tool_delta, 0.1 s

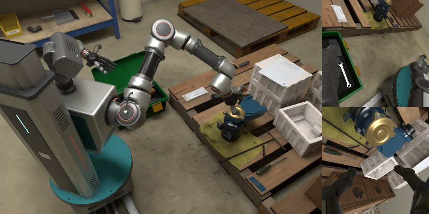R 349 926 879, 53 82 22, 16 -35 92, 69, tips 0 -44 145, 23 103 129, 0 42 147, -23 102 129. L -347 911 1187, 80 51 -32, -8 -43 -90, 126, tips 0 76 145, 23 -74 147, 0 -74 147, -23 -74 147. Base. Camera 1399, -3 72 69, 100 4 0

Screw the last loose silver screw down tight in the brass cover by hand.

done
